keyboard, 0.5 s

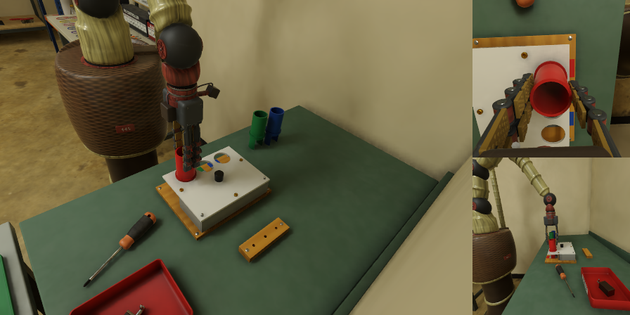R -95 448 523, -1 100 1, -65 -1 76, 48. Base. Camera 581, 6 64 76, 100 -9 0

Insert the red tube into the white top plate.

> d1 r6 s1 x11
